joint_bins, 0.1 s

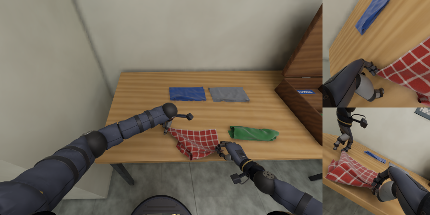R joints -33 59 -15 117 -39 -15 100, 384 -289 35, 35 27 -90, 92 8 39, 0, tips 15 40 123, 23 55 125, 6 55 124, -10 43 56, -22 42 51. L joints 48 5 -71 75 26 -86 57, 516 -21 25, -29 15 -94, -95 4 30, 45, tips 15 -16 124, 23 -77 126, 6 -77 125, -10 -40 66, -22 -39 59. Torso joints 774. Base. Head 0 50. Camera 126 0 681, 64 0 -77, 0 -100 0

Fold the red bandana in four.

130 134 126 126 135 129 129 0 128 128 128 128 128 128 128 128 128 128 128 128 128 128 128 128 128 128 128 128 128 128 125 128 128 128 128 128 128 128 128 128 128 128 128 128 128 128 128 128 128 128 128 128
